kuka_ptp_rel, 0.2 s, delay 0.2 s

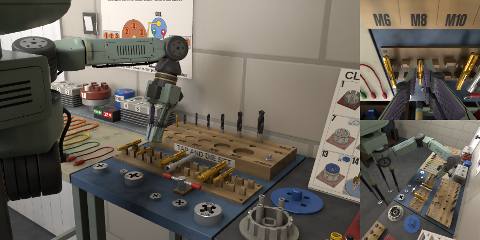R joints -60 108 91 87 62 108 -30, 677 140 64, -36 0 -93, 1 -100 0, 12. Torso joints 618. Base. Camera -40 -521 416, 75 59 -30, 62 -78 1

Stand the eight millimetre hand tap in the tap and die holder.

PTP_REL {A1 -0.02, A2 -0.57, A3 0.48, A4 0.44, A5 0.53, A6 -0.66, A7 -0.16}
